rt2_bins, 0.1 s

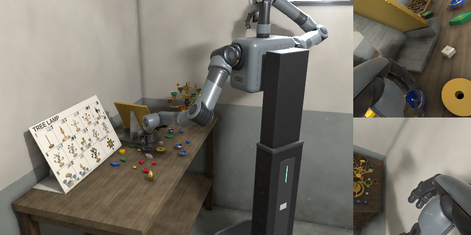R 422 -291 643, 0 1 -100, 99 16 1, 58, tips 17 10 123, 27 84 124, 6 84 124, -13 40 66. L 415 469 28, 0 2 -100, -100 7 0, 32, tips 17 -23 123, 26 -71 124, 6 -72 124, -13 -41 58. Base. Camera -1132 1181 810, 81 -48 -34, -51 -86 -2

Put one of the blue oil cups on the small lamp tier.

0 128 128 128 128 128 128 103 128 128 128 128 128 128 128 128 128 128 128 128 128 128 132 128 128 128 210 128 128 128 128 128 128 128 128 128 128 128 128 128 128 128
